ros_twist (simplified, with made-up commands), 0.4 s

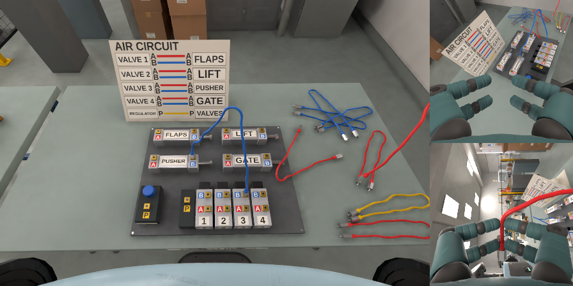R 337 -414 1359, 63 77 -1, -1 0 -100, 3, tips 19 -8 108, 19 11 108, -19 11 108, -19 -10 107. L 384 380 1240, 45 -60 -66, -86 -50 -13, 26, tips 19 21 109, 19 -21 109, -19 -21 109, -19 21 109. Base. Head 0 57. Camera 126 -1 1478, 54 0 -84, 0 -100 0

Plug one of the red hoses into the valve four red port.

right_twist: {linear: {x: -0.006, y: 0.000, z: 0.002}, angular: {x: 0.00, y: 0.00, z: 0.00}}
right_gripper: {position: 0.000}
right_thumb: {thumb_x: 0.000, thumb_y: 0.000, thumb_z: 0.000}
right_index: {index_x: 0.000, index_y: 0.000, index_z: 0.000}
right_middle: {middle_x: 0.000, middle_y: 0.000, middle_z: 0.000}
right_ring: {ring_x: 0.000, ring_y: 0.000, ring_z: 0.000}
left_twist: {linear: {x: -0.005, y: 0.000, z: 0.002}, angular: {x: 0.00, y: 0.00, z: 0.00}}
left_gripper: {position: 0.026}
left_thumb: {thumb_x: 0.000, thumb_y: 0.000, thumb_z: 0.000}
left_index: {index_x: 0.000, index_y: 0.000, index_z: 0.000}
left_middle: {middle_x: 0.000, middle_y: 0.000, middle_z: 0.000}
left_ring: {ring_x: 0.000, ring_y: 0.000, ring_z: 0.000}
cmd_vel: {linear: {x: 0.028, y: -0.004}, angular: {z: 0.000}}
head: {pan: 0.00, tilt: 0.00}
